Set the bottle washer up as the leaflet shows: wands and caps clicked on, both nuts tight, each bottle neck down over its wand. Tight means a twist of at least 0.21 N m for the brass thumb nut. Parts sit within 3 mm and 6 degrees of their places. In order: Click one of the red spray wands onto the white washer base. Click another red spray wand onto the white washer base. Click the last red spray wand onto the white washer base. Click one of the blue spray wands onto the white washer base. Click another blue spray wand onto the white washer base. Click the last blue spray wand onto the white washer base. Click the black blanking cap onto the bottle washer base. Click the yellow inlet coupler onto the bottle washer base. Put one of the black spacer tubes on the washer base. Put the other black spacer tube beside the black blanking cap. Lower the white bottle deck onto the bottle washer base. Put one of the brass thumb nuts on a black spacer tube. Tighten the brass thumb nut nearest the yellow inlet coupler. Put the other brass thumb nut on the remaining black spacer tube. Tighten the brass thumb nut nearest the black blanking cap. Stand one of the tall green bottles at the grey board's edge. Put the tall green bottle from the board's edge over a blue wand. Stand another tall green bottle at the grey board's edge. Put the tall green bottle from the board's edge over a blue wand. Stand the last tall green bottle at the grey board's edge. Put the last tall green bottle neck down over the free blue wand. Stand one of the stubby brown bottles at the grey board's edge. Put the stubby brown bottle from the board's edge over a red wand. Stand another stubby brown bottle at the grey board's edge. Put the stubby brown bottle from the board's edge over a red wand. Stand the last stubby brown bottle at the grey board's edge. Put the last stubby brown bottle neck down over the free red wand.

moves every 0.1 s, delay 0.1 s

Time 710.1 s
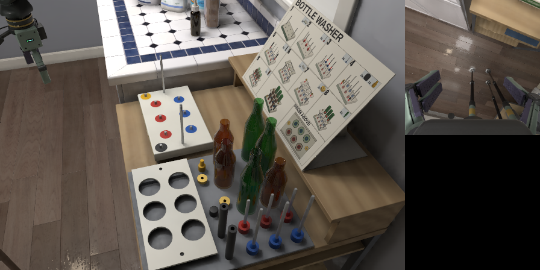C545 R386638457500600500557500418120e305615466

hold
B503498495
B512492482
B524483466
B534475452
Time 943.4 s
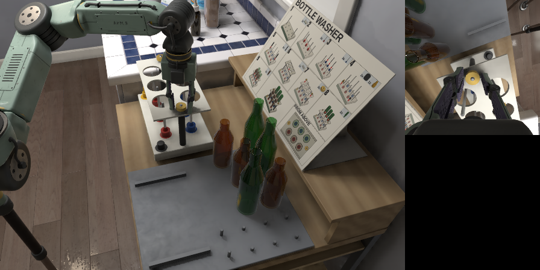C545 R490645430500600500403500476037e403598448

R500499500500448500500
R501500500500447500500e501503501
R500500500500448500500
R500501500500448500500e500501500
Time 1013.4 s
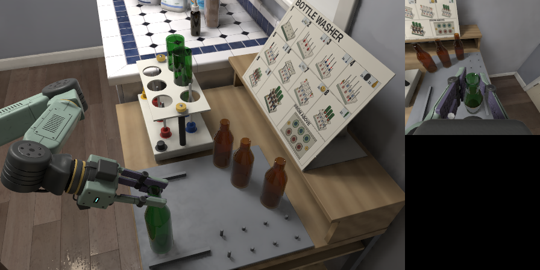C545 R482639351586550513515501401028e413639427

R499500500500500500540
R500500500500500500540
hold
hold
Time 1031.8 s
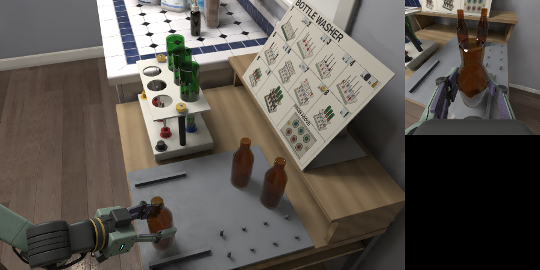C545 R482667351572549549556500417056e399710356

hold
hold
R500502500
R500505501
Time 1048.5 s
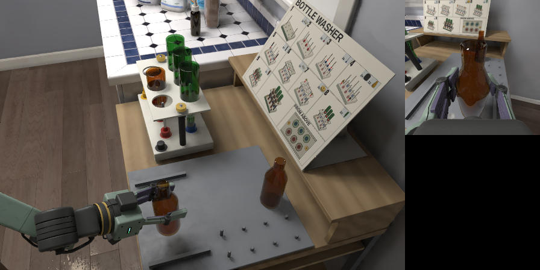C545 R485660354579535550553500415056e399710366

R491523492
R499516497
R501509499
hold
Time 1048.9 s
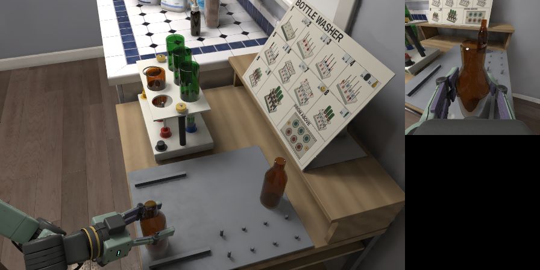C545 R482668351577536552556500417056e393714364

hold
hold
R503501501499500500500
R506503503498500500500
R507504503498500500500
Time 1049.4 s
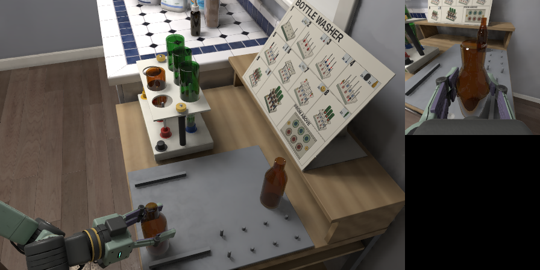C545 R483669352577537552556499417056e394713364

R506503503
R503501502499500501500
R502501501
hold
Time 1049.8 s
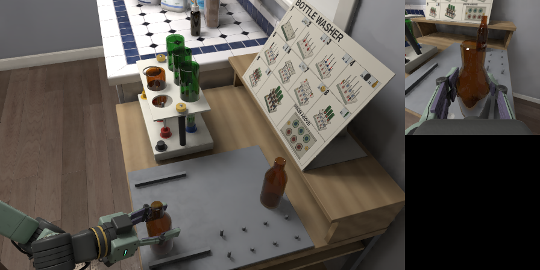C545 R484670353577539551556498417056e395713365

hold
R500500500500500500500
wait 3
R500500500500500500521
hold
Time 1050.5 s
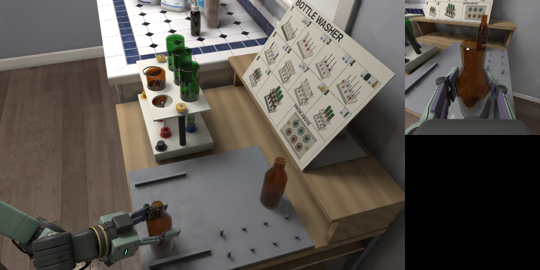C545 R484670352577539551556498417056e395713365

hold
hold
hold
hold
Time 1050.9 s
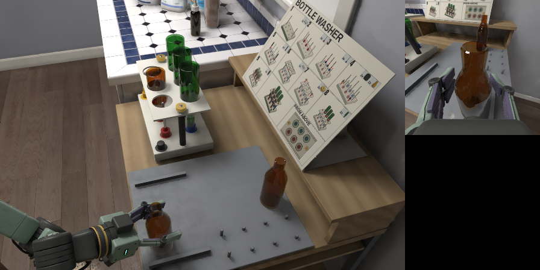C545 R484670353577539551556499417077e395713365

R500503500501500499500
R499508498503500495500
R498514497505500492500
R497518498507500490500
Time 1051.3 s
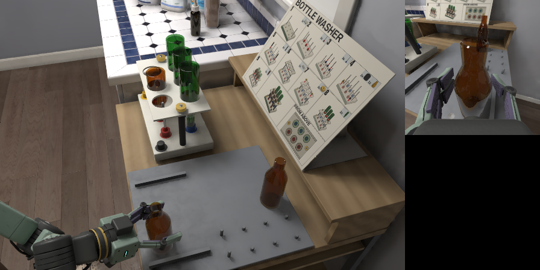C545 R484673352579532553556499417077e387716364

R497519499508500488500
R497520499509499487500
R497519498509500488500
R497515498507500490500
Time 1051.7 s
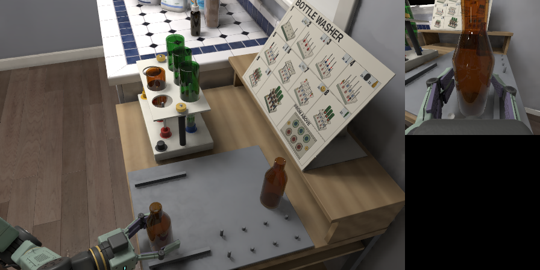C545 R483681351582510556556499417077e368723360

R498511498505500493500
R499507498504500495500
R499505500
R499502501501500499500
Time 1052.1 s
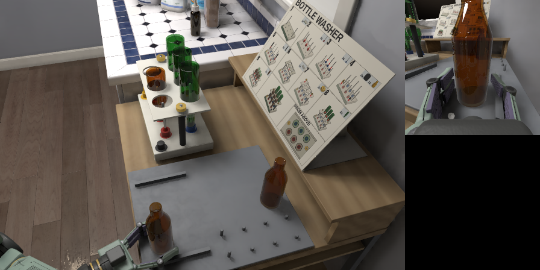C545 R482685351583500556556500417077e361724358

hold
hold
hold
hold
R503500503
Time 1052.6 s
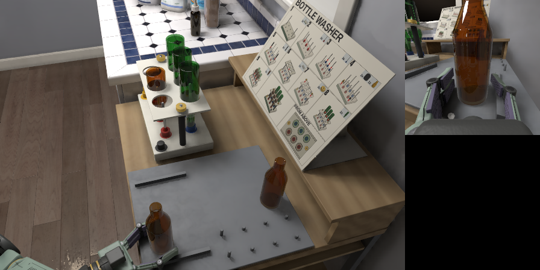C545 R482685351583500556556500417077e360724357

R506500506
R504501505
hold
hold
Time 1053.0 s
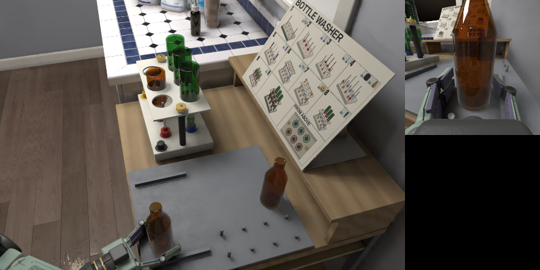C545 R483685353583500556556500417077e360724358

hold
R499500499500500500469
R498500498
hold
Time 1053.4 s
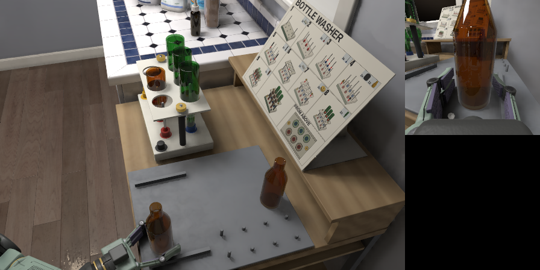C545 R483685352583500556556500417071e360724358

R499500500
hold
hold
hold
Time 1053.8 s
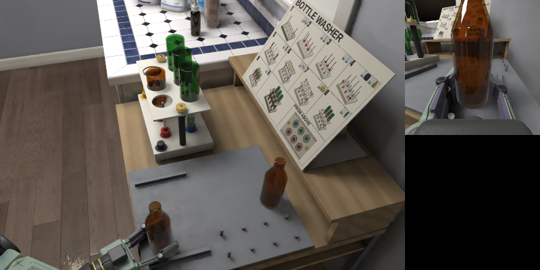C545 R483685352583500556556500417056e360724358

hold
R500487500
R500472501499500499500
R498459506494500497500
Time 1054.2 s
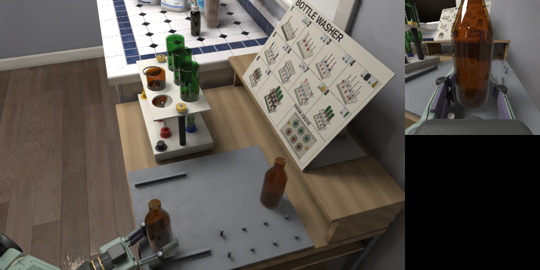C545 R483679352583500556556499417056e364723359

R496453516488501494500
R497451532479501489500
R498451548471500484500
R497455554468500482500
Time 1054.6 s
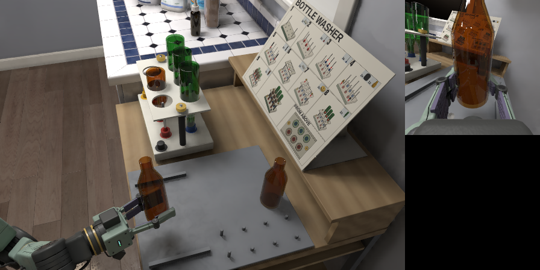C545 R481659366583503555553466422056e375721364

R495458557466500480500
R495463556466500480500e519491524
R496465558465500479500
R498468558466501479500
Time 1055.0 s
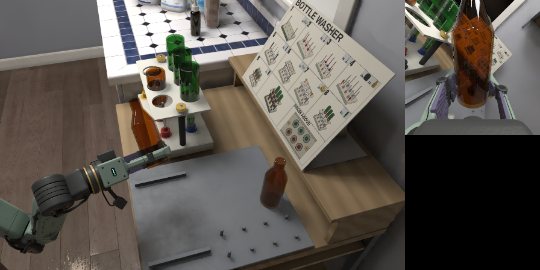C545 R479642391585505552533417455056e384717374

R500469556468501480500
R500466559468501480500
R498466558469502481500
R494462558467503481500
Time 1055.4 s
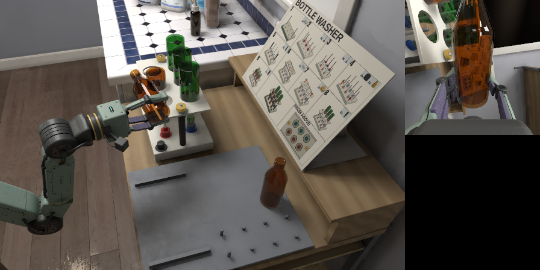C545 R479627416588503548503400501056e393710386

R490461556467503482500e522473534
R487464555467503483500e519472533
R485467557465504483500e517471530
R485473555464504484500e515473524
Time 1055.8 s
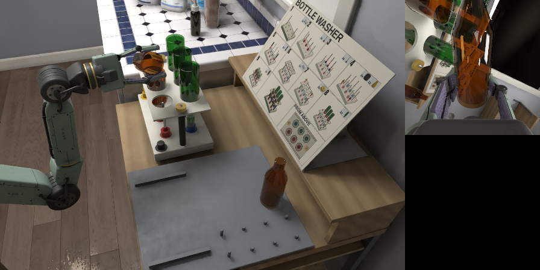C545 R473611442591502541479418552056e401697401

R487480552464504484500e513475519
R489487556462504484500e510478517
R491495555463504486500
R491500550466503487500
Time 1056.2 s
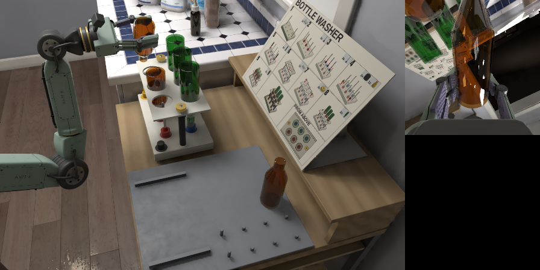C545 R467605469595501532469473591056e406687409

R494505540472502490500
R497511526481501494500
R498514513489501497500
R500514505
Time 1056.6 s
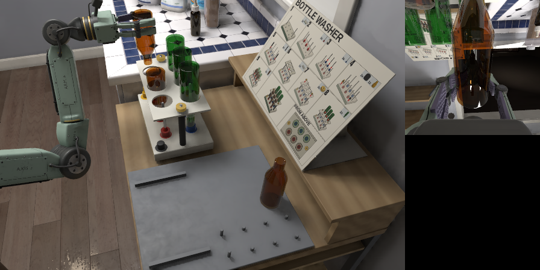C545 R465609478596500529471499596056e407685411

R501512500
R500508499500499500500
hold
hold
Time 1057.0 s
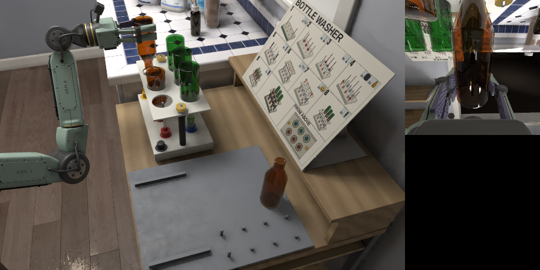C545 R465613478595500530470500595056e406687409

hold
R504505500
R507512500
R506521500
R502526501
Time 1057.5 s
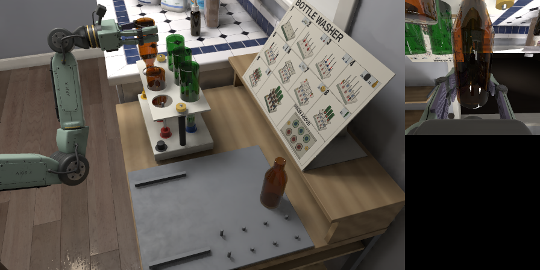C545 R467618478595500530470500595056e405690406

R500528500
R500526499
R501529500
R501529501e485517490
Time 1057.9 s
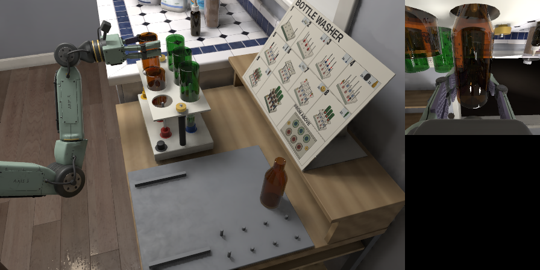C545 R467628478595500530470500595056e400698401

R501528500
R500525499
R500518500
R500511500
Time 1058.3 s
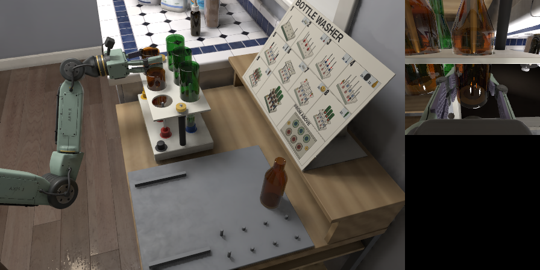C545 R468640479595500530470500595056e395704397

R500505500
hold
hold
hold
R498500500
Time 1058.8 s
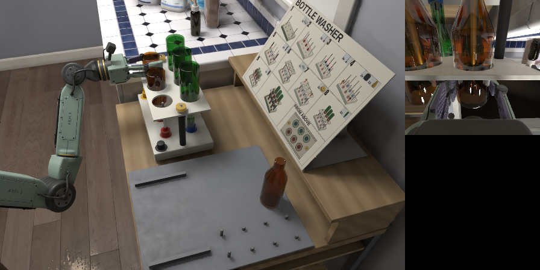C545 R468642479595500530470500595056e394705396

R497501500
R498503500
R499504501
hold
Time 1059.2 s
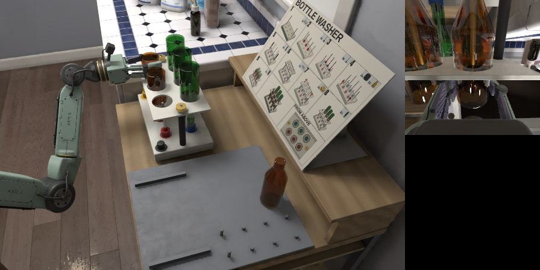C545 R467643479595500530470500595056e394705396

hold
hold
R500500500500500500514
R500500500500500500512
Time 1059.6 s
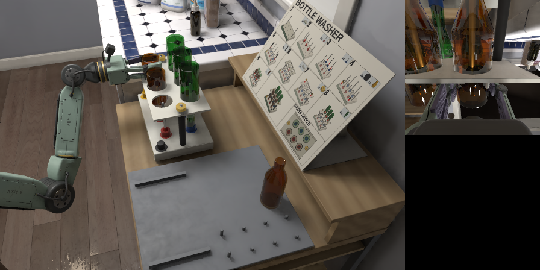C545 R467644479595500530470500595057e394705396

hold
hold
hold
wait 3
R500493500
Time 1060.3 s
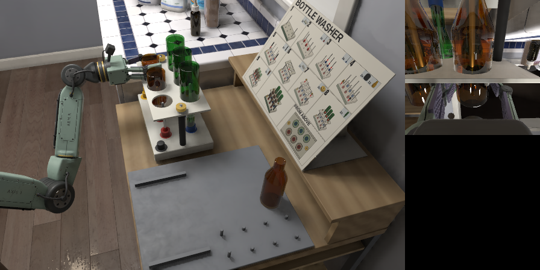C545 R467644479595500530470500595068e394705396

R500481500
R501469498502501501500
R502462495504501503500
R504460485511501506500
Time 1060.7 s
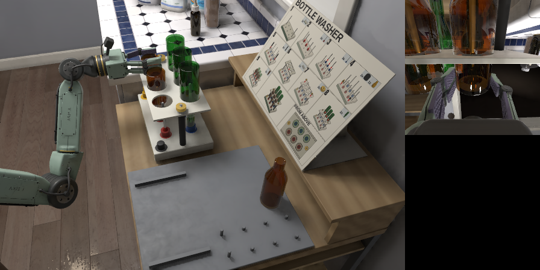C545 R467634478596501529471498596068e399699401

R508467472520501511500
R511478462529503515500
R514488453535505519500
R517497450537507520500
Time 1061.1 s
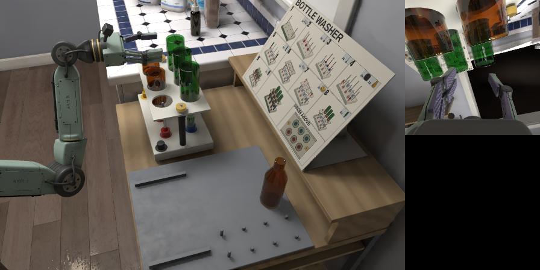C545 R471621465596509528478460589068e403694404

R521504449539509520500e499499502
R524508451538510519500e499499502
R526509450538512519500e503497501
R528509450537513518500e507494501
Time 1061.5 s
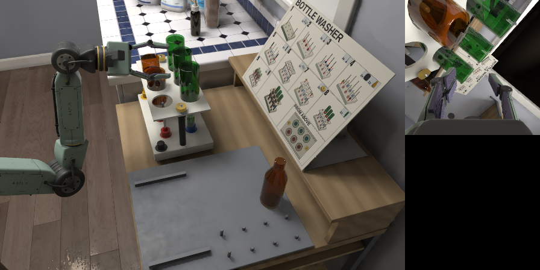C545 R481623443594523525507415552068e403694404

R533510451537514518500e509491502
R535512454537516518500e510488503
R535513456537518517500e510486504
R535517457536519517500e510487504
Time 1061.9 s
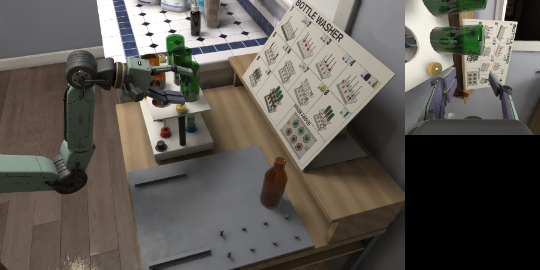C545 R496628422590537521539408493068e407689406

R535522458535519516500e510487503
R538526457535521515500e510486502
R541527458534523515500
R542529459532523515500
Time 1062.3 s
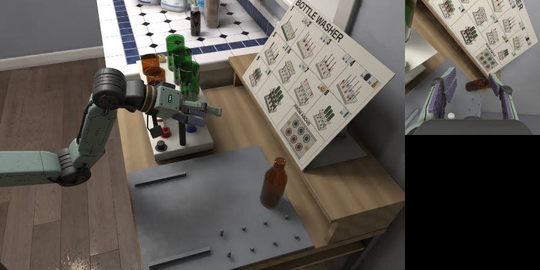C545 R513638403585549518548440436068e412682406

R542531461531524514500
R542532463529524512500
R537530469524521510500
R531525475517516508500
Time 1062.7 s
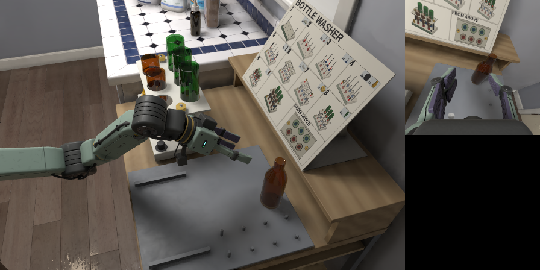C545 R531652387579559514527486405068e420673404

R524519486509509504500e509489495
R515511495503504501500
hold
hold
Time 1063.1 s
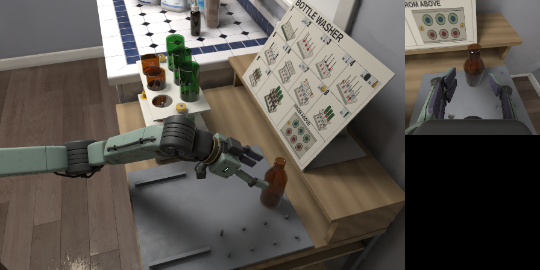C545 R541660382577563513516501401068e423670402

R500500500
hold
R505504500
R514510498
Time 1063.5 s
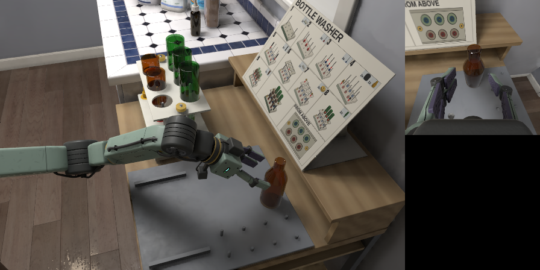C545 R541660382577562513516501401068e423670402

R520514499
R521515502
R520515504
R518515502
